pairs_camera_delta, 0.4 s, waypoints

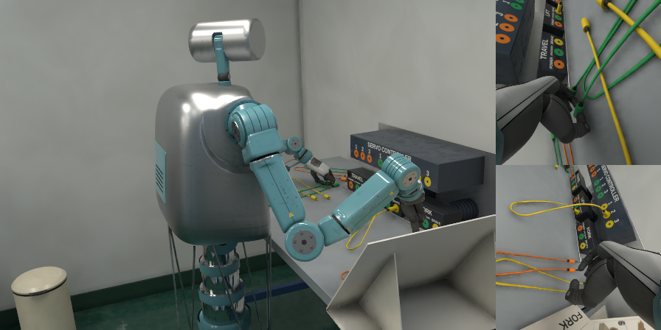R 448 174 1300, 30 94 15, 40 -27 88, 12, tips 18 28 107, 17 66 107, 6 43 74. L 328 82 2077, 38 71 59, -76 -12 64, 5, tips 17 -31 106, 18 -60 107, 6 -43 73. Base. Camera 653, -7 -96 -26

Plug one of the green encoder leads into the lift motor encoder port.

R: position x=+0 y=+0 z=+0 grip=+1 thumb thumb_x=+0 thumb_y=+0 thumb_z=+0 index index_x=+0 index_y=+0 index_z=+0 middle middle_x=-1 middle_y=+0 middle_z=+0 | L: position x=+0 y=-2 z=+0 grip=-4 thumb thumb_x=+0 thumb_y=-3 thumb_z=-1 index index_x=+0 index_y=+3 index_z=-1 middle middle_x=+0 middle_y=+0 middle_z=-4
